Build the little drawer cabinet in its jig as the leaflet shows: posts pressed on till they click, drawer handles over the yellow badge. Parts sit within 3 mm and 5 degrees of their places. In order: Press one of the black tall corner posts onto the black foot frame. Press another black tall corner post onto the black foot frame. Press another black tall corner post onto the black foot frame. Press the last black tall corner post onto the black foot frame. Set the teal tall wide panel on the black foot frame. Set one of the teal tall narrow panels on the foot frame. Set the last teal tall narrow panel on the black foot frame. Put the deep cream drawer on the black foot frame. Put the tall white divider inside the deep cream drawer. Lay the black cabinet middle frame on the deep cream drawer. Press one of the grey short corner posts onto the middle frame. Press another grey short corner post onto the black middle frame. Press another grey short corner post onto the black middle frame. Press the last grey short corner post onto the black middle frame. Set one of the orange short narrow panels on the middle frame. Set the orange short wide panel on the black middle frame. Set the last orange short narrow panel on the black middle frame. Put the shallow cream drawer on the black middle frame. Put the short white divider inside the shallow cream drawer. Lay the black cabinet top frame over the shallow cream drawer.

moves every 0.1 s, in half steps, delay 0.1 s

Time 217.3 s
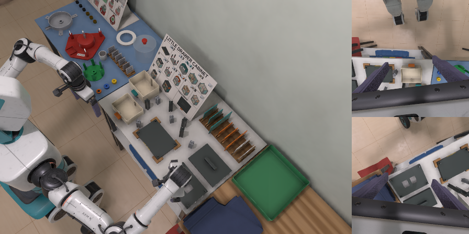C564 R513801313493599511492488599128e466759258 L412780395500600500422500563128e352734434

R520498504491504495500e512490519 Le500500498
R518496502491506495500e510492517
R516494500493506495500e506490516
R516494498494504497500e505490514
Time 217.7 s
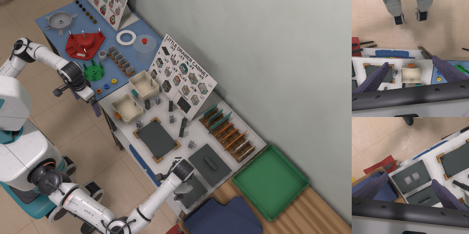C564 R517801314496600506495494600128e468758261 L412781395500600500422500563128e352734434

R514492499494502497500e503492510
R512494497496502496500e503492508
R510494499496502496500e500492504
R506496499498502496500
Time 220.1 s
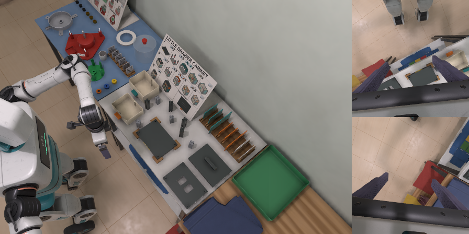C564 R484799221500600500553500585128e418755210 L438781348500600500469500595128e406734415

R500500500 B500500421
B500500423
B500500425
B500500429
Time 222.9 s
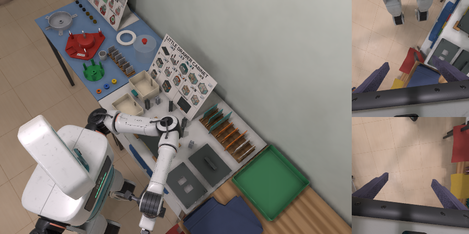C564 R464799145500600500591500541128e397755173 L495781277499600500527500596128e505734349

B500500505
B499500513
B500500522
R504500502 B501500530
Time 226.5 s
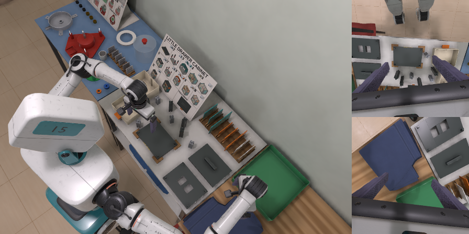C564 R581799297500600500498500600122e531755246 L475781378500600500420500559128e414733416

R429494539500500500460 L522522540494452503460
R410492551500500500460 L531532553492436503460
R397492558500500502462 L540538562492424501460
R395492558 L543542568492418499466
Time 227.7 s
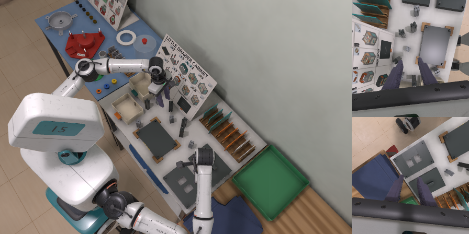C564 R538795320500600500499500600040e533753250 L501806421517598490453499412044e415746420

L538548561501434492500
L529550545501450492500
L519550530501466494500
L511542515502484496500
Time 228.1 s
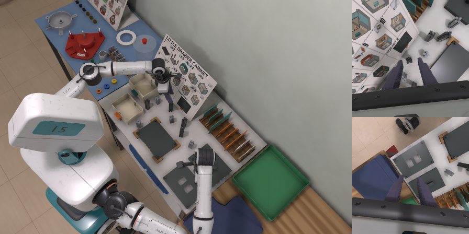C564 R538795320500600500499500600040e533753250 L509818433525597499500499400044e418753419

L504532504502496498500
L500518498
hold
hold
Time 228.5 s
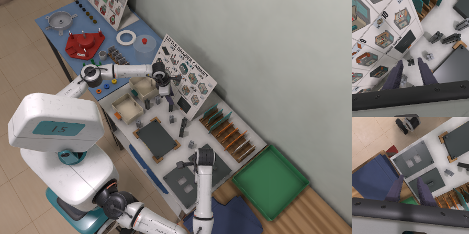C564 R538795320500600500499500600040e533753250 L509823434526597500502500400044e418755420

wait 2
L500508500500498500500
L500520500500496502500
L500536500500496502500
L500546500
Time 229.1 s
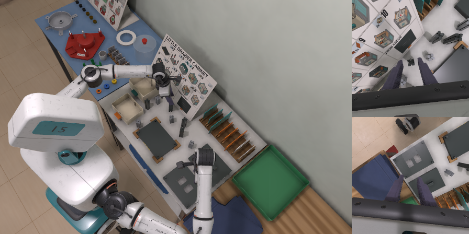C564 R538795320500600500499500600040e533753250 L509825434526597501503500400044e418756419

L500550500500498500500
L500546500
L500536500
L500524500
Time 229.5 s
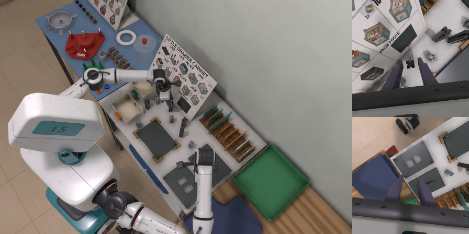C564 R538795320500600500499500600040e533753250 L509835434525597501505500400044e419761419

L500512500
L500504500
hold
L500500500
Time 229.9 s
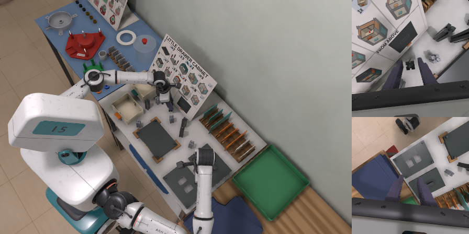C564 R538795320500600500499500600040e533753250 L509839434525597502505500400044e419763419

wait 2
L500500500500500500460
L500500500500500500460
L500500500500500500460
L500500500500500500467
hold
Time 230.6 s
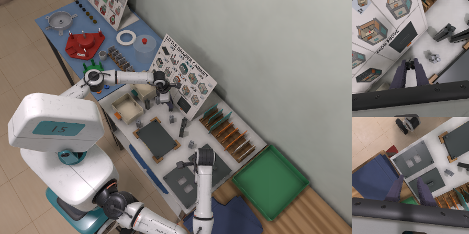C564 R538795320500600500499500600040e533753250 L509839434525597502505500400021e419763419

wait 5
L500486500
L500468498
L498450496500506500500
L491440491498512500500
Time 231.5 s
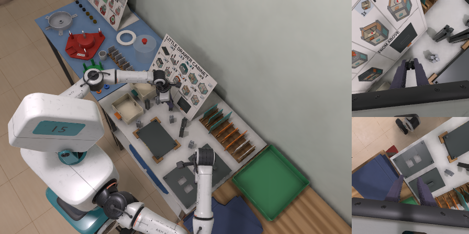C564 R538795320500600500499500600040e533753250 L509835434525597502505500400021e419761419

L475442474498530500500
L460452458500548500500
L446460443500564500500
L438468436498574502500
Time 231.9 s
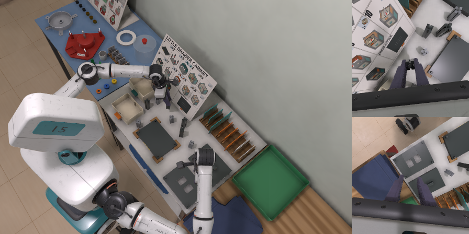C564 R538795320500600500499500600040e533753250 L504823428526597496482501402021e412755424

L440480438498572502500
L447494447498564502500
L460512460498550502500
L471526471500534502500
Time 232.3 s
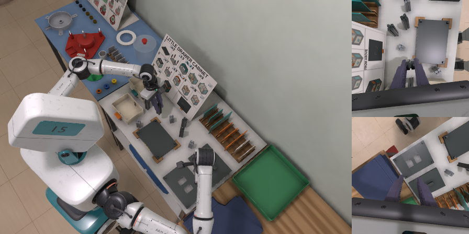C564 R538795320500600500499500600040e533753250 L491818414519597483432501427021e403754429

L484530483500518500500
L495528494
L500518500
hold
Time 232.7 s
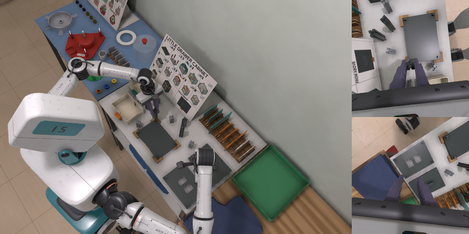C564 R538795320500600500499500600040e533753250 L488824411517597481424500435021e402757430

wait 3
L500500500
L500502500
L500506500
L500510500
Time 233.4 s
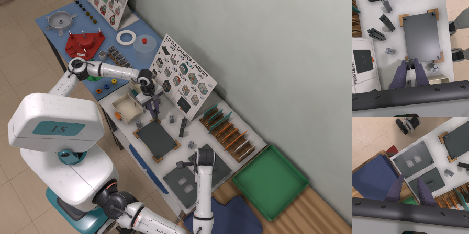C564 R538795320500600500499500600040e533753250 L488825411517597481424500435021e402757430

L500512500
L500512500
L500510500
L500510500
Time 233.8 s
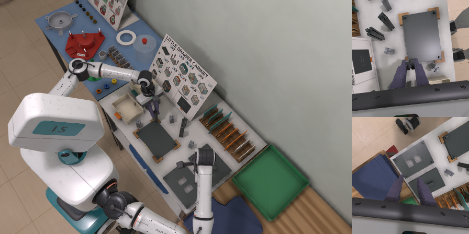C564 R538795320500600500499500600040e533753250 L488828411517597481424500435021e402759430

L500512500
L500512500
L500510500
L500510500
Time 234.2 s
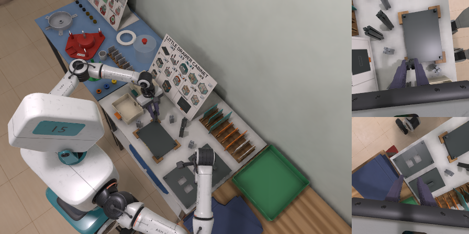C564 R538795320500600500499500600040e533753250 L488830411517597481424500435021e402760430

L500510500
L500512500
L500512500
L500510500
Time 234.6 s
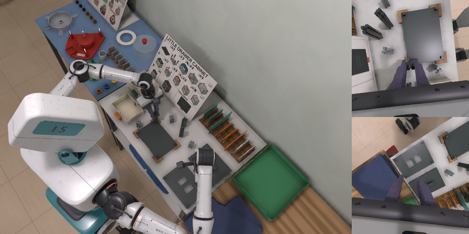C564 R538795320500600500499500600040e533753250 L488833411517597481424500435021e402761430

L500510500
L500512500
L500510500
hold
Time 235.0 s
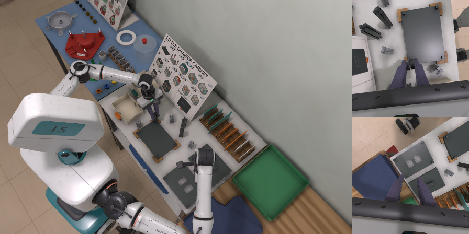C564 R538795320500600500499500600040e533753250 L488834411516597481424500435021e402762430

L500510500
hold
hold
hold
L500508500500500500523
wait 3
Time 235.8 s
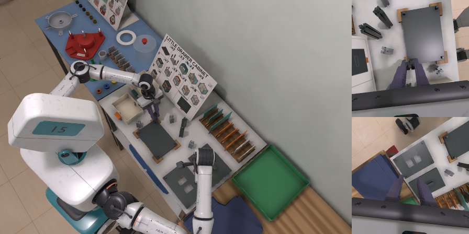C564 R538795320500600500499500600040e533753250 L488834411516597481424500435027e402762430

hold
L500496500
L500486500
L500472500
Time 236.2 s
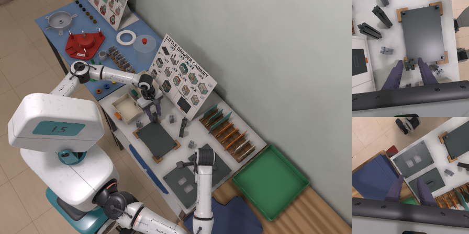C564 R538795320500600500499500600040e533753250 L488834411516597481424500435044e402762430

L500450500
L500432502
L495432511502498504500
L488440521505494506500
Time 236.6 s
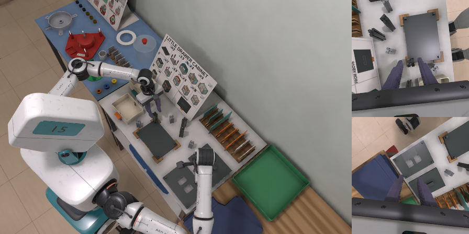C564 R538795320500600500499500600040e533753250 L487821412516597482424500435044e402756430

L474458547509490511500e492462499
L461476572516486517500
L458494580518482518500
L457510578518482516500
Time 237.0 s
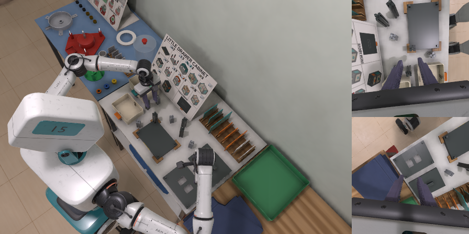C564 R538795320500600500499500600040e533753250 L481815424508599491430499428044e401750429

L468526561513488513500
L480538538509492509500
L490538517
L498528504
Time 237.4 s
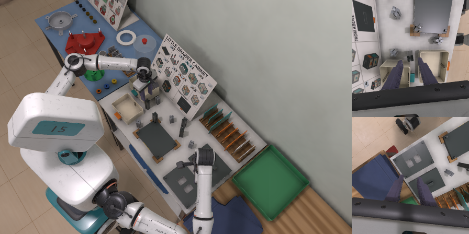C564 R538795320500600500499500600040e533753250 L475821435500600500437500422044e400750430

L500514500
L500506498
hold
hold
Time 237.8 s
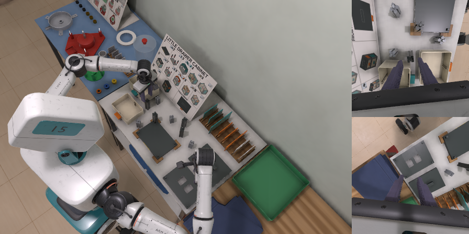C564 R538795320500600500499500600040e533753250 L475824435500600500437500422044e400752430

hold
L500508500500504500500
L500520500500506500500
L500534500
L500542500500502500500
